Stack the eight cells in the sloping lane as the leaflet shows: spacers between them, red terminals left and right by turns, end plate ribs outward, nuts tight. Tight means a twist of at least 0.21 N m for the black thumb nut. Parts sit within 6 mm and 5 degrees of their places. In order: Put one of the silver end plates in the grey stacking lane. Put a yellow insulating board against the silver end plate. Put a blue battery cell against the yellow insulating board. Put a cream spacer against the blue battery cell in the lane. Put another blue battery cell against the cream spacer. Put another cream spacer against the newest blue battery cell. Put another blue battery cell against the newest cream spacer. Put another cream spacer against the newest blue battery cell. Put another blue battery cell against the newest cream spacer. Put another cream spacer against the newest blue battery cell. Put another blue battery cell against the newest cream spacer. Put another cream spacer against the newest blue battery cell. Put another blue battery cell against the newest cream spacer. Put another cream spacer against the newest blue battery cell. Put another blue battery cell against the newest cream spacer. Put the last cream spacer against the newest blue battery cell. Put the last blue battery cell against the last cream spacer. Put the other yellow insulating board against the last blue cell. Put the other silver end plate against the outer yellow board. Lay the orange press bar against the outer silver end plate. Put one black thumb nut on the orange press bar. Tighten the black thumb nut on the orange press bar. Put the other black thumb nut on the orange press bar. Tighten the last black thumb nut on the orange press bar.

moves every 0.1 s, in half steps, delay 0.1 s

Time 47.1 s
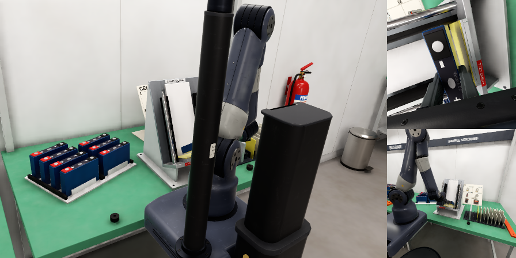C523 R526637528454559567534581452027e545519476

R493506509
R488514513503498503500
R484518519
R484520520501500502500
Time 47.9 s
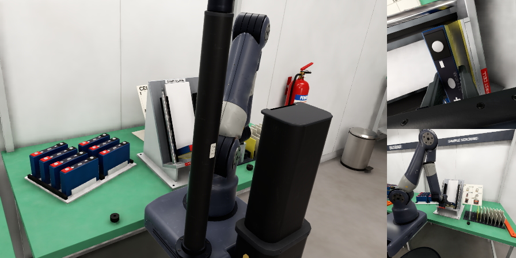C523 R521644535454558567533581452027e545525489

R487508515
R491502510
R494500507
hold
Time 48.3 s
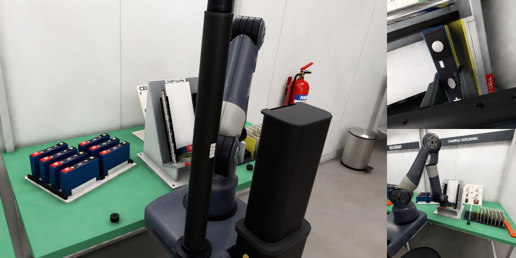C523 R518646539453558567533581452027e544528493

hold
hold
hold
R498498499499500502514
R498498499499500502505
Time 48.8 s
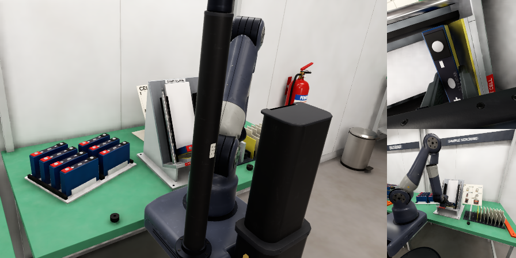C523 R518646539453558567533581452027e544528494

hold
R501498498
R501498496
R507490490
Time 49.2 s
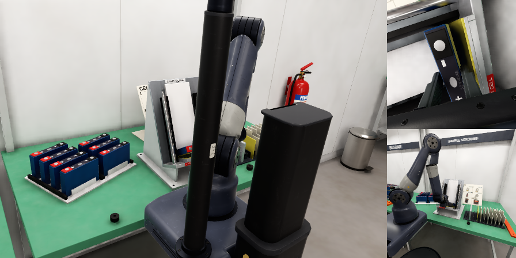C523 R518646539453558566533581452032e544528494

R514480479
R521472470
R522470467
R516478473
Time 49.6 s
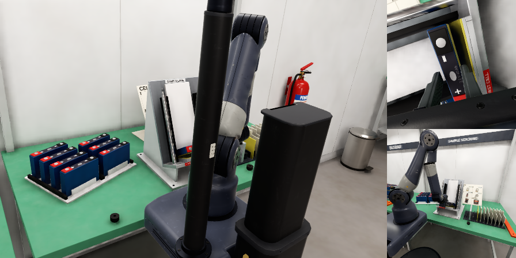C523 R521643535453558567533581452032e545525488

R511486482
hold
R501498498
hold
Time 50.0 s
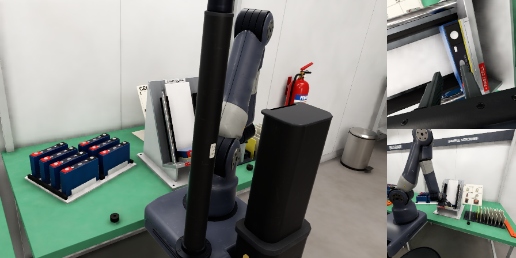C523 R524640531453558567533582452032e546522482

hold
hold
hold
R498502499
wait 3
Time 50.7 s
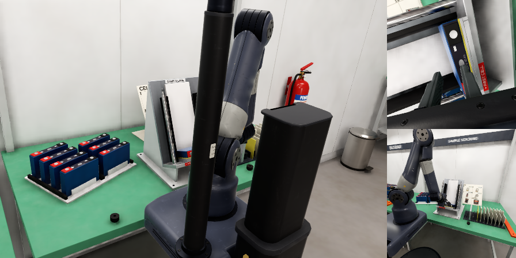C523 R523640531453558566533581452032e546522483

R504494501501494496500
R508490502502490492500
R517486507503484490500
R525482513502476486503
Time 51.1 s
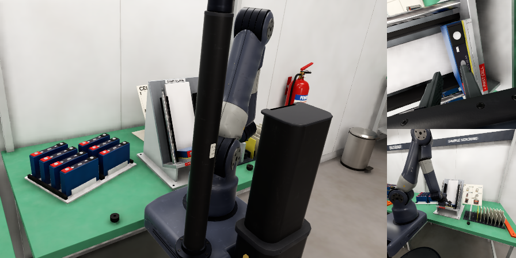C523 R524639531451559564538581455032e545521481

R535482522501472482500
R539484532501472480493
R543486541501472480500
R543488547501470482494
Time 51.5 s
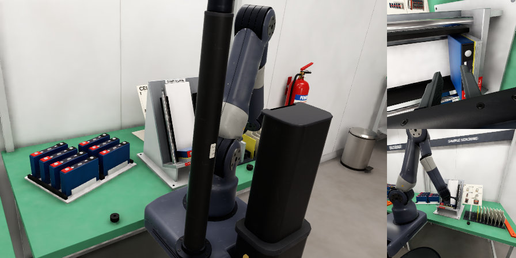C523 R532635537448565555557575466028e545519476

R544490550501470482500
R547492548501472480497
R546496550501472480500
R545498554502472478500
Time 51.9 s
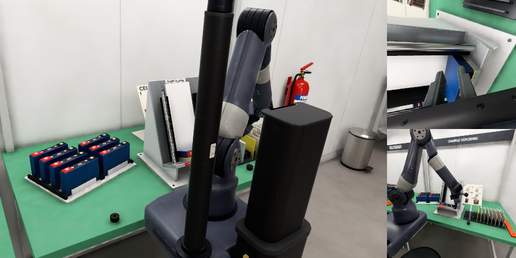C523 R542633548447572544573566481023e547521480

R546500558500472477500
R546500558500474477496
R546500558500474477500
R547500557500474479500
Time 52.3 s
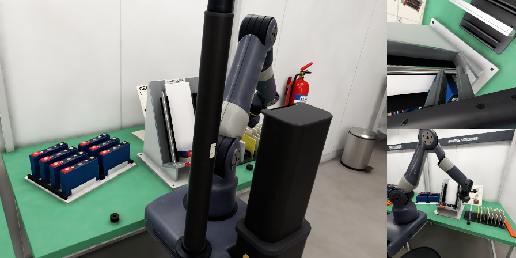C523 R552633560451581533585552497019e550526487

R547504557500474477500
R543506555500474477500
R539506554498474477500
R541506555498474477500
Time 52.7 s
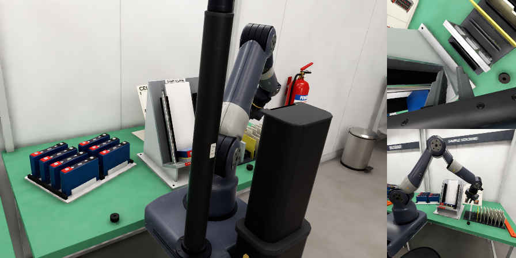C523 R562634573460588523591538515019e553533496

R541506553498476477500
R542504551496476476500
R539506548496476476500
R539510548494476476500
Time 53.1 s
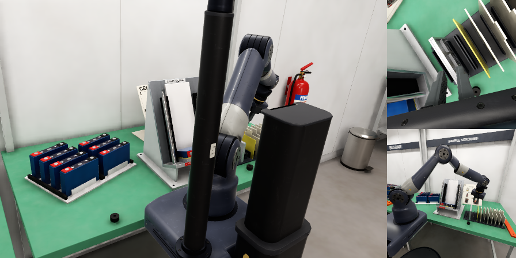C523 R571635584472595514592522532019e555541506

R534512543492476475500
R531512538492476475500
R525512528494476476500
R521516520494478478500
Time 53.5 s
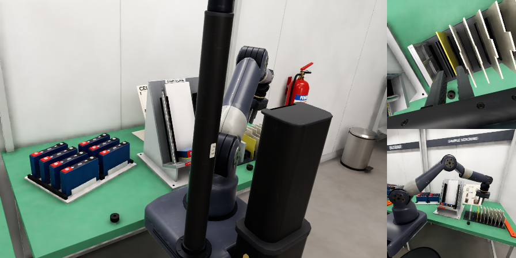C523 R578638593488599506588508548019e555552515

R515524514493482481500
R510532509495488488500
R505538504498494493500
R502538499
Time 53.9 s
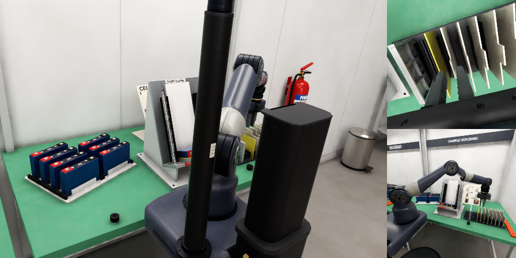C523 R581644597499600500582501557019e554559520

R499532498
R499520498
R499510498
hold
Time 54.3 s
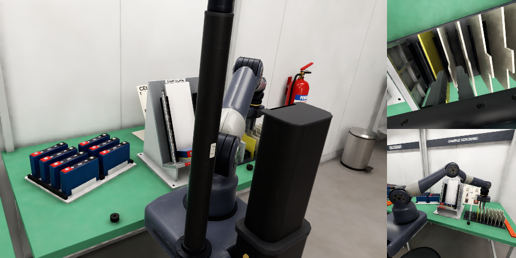C523 R581651597500600500582500558019e554562522

hold
R501496498500498500481
hold
hold
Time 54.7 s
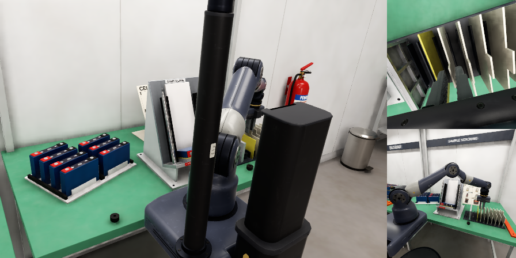C523 R581651597499600500581500558012e554562522

hold
hold
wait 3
R497498497
R497498497500500500500
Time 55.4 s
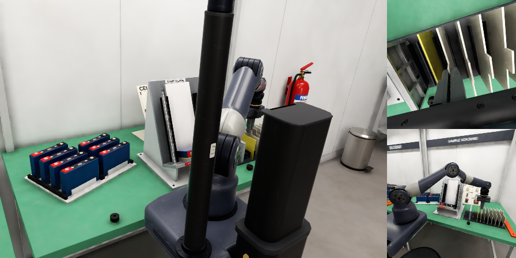C523 R581651597500600500581500558002e554562522

hold
hold
R499486498
R499474496
R499456496
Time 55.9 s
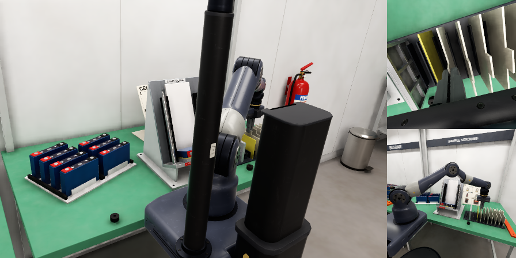C523 R581650596500600500581500558002e554562522

R499444498
R498436499
R499438498
R501436498500502500500
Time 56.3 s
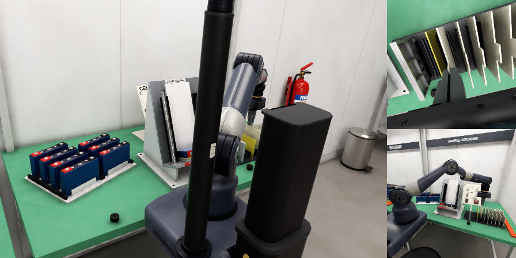C523 R581639596500600500581500558002e553558520

R499434496501504502500
R496444491504508509500
R492454485505514514500
R487464480505520518500
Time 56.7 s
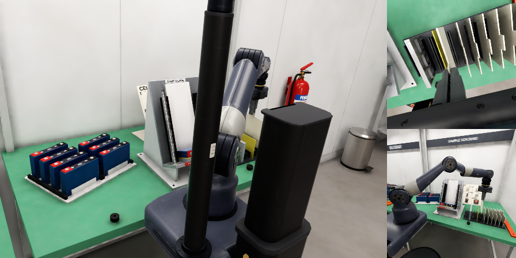C523 R581626596497600502583502556002e553553517

R483468472508522523500
R483472464510524525500
R481472457508524525500
R478478452508524525500
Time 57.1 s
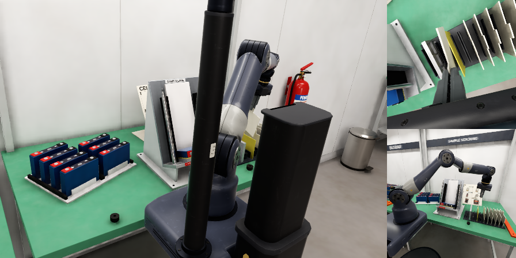C523 R578619590482598509590513542002e555545509

R477482450508524525500
R477484448508524525500
R475488449508524525500
R473490449507524527500
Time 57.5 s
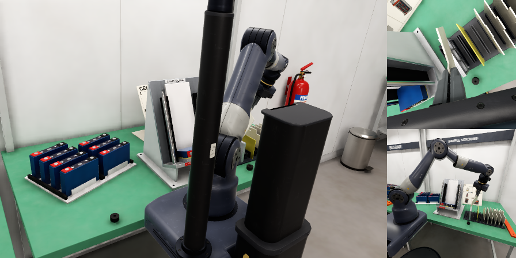C523 R573616580466592519592528526002e555534498

R473492449507522527500
R473494447506522524500
R472496443506524524500
R473496441505524526500
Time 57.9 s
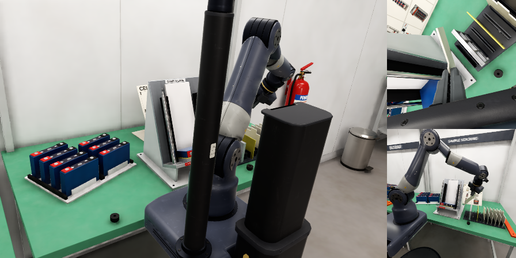C523 R567614569454583531589545512002e553527487

R473496441505524526500
R472496436505526526500
R470498436504526524500
R470502438502524523500
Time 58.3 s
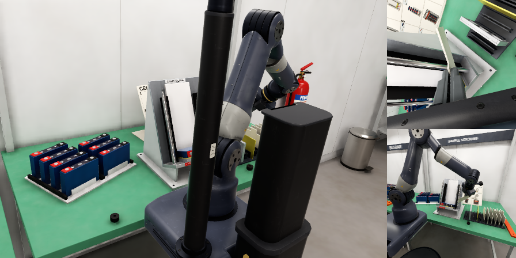C523 R562613556446572544579561498002e551521477

R467506439501524525500
R466510443501524525500
R462514444501526525500
R455522446502526523500
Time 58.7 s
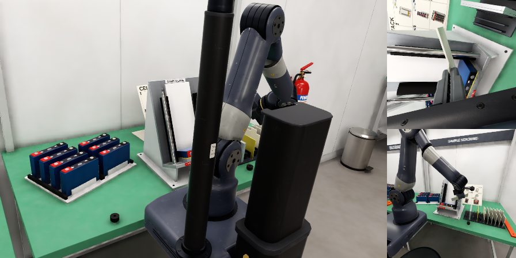C523 R555615543443560556565575485002e548517468

R448530446500524523500
R444536449497524524500
R441542452497524526500
R437548458495522526500
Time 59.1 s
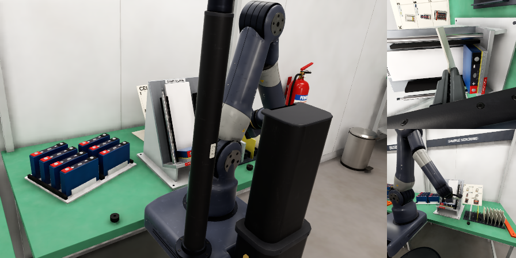C523 R544621531445550567546585474002e547517465

R441548467494518521500
R453540476495512517500
R469528483497508512500
R486514492
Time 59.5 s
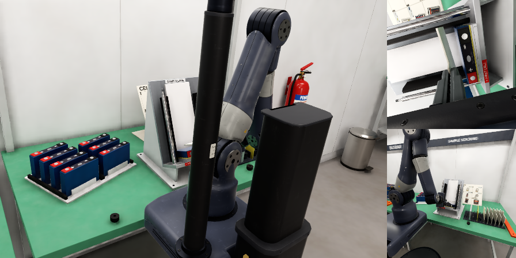C523 R532631524448544573528590466002e555521473

hold
hold
hold
hold
hold
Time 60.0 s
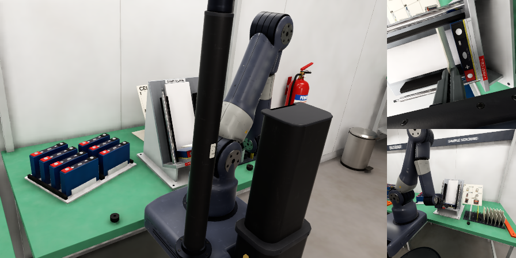C523 R530633522448543573525590465002e557523476

R499500502
R499500504
R499500502
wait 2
R496506505
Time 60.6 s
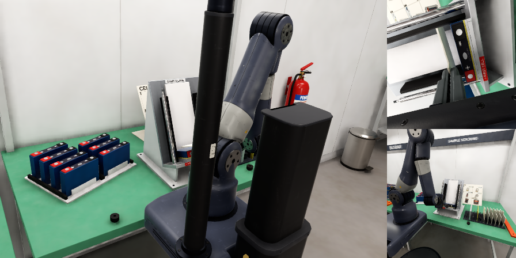C523 R530633523448543573525590465002e557523476

R491512510499502502500
R485518517
R482522520
R481522522
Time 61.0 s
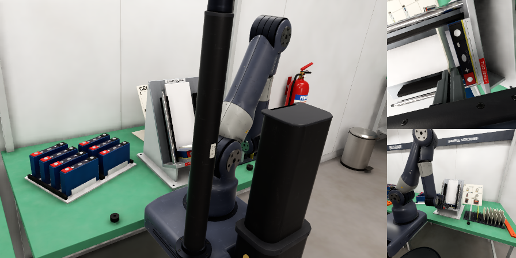C523 R528636526448543574524590464002e558525481

R484520520
R486516519
R484514519
R484514519
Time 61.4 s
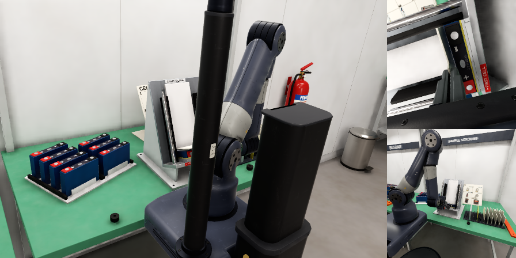C523 R525640530448543574524590464002e558530490

R486514515
R489510511
R493506509
hold
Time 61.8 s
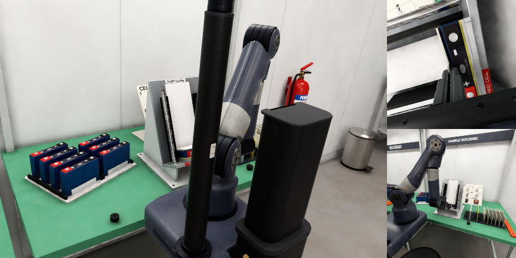C523 R522642534449543574524590464002e556533495

R498500499
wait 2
R498500499500500500515
R498500499500500500508
hold
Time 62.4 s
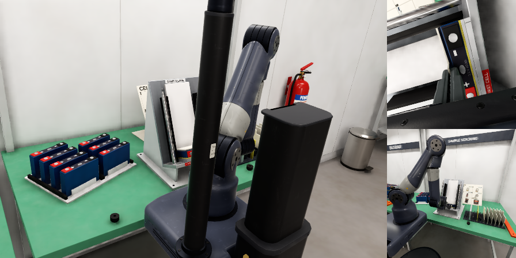C523 R522643534449543574524590464002e556533496

hold
R503498497
R508494486
R515488477
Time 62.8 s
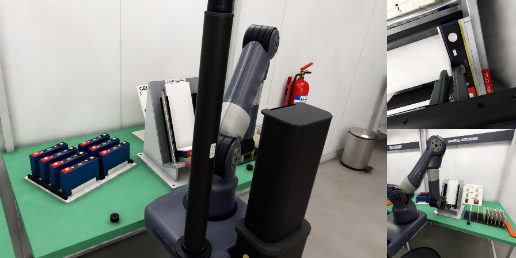C523 R522643533448543574524590464010e556533496

R520484474
R517486476
R511490482
R504496493
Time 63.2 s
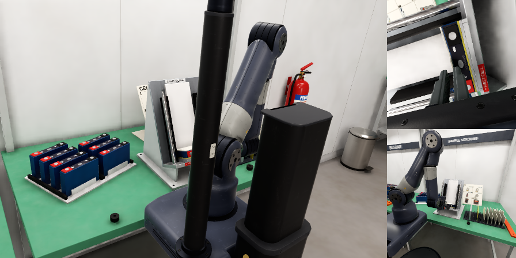C523 R526640528449543574524590464010e559530489

hold
R500500500
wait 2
R499498496502494499500
R496496493503488497500
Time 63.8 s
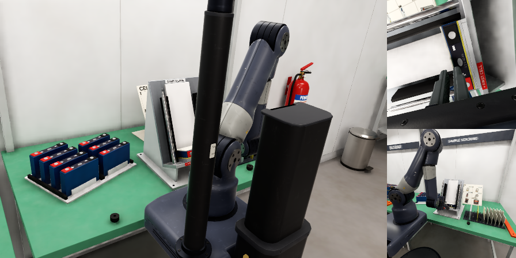C523 R526639527448543574524590464010e560530488

R491492487506478493500
R486490484508470492500
R481488480509468490500
R475488477509466490500
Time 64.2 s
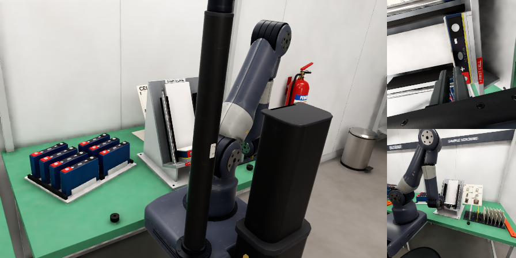C523 R525638525440542567533590473010e560529485

R472486475510464488500
R470484475510464488500
R463484475509466490500
R461484477509464490503
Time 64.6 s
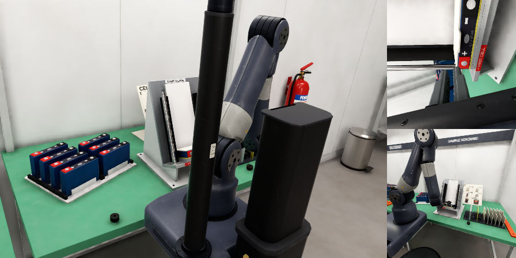C523 R519635520428544553546588489010e556525482

R458486478511464491500
R456486479511464491504
R454488479509466490500
R450488478511466491503
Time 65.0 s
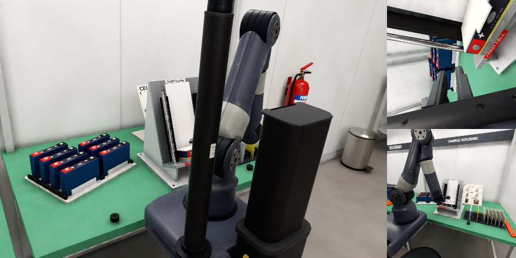C523 R510632515419546536552585509017e549522480

R446490479511466491500
R447492481511466491504
R445492483511466491500
R443494482511464489503
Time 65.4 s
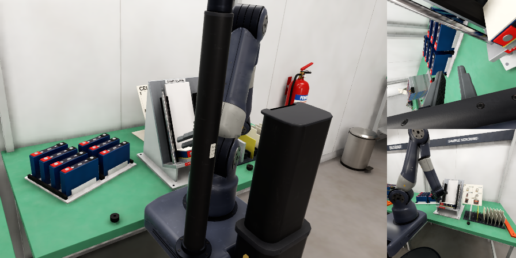C523 R499630510416550519554579529024e540519478

R444494485511466489500
R442494486513466491504
R442496486513466491500
R442496486513466491503
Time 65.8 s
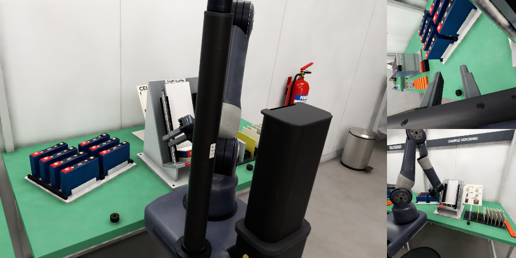C523 R486629507417556501549571550031e530517475

R439494487515468492500
R439494487515468492504
R437498489515466492500
R436500491514466494503
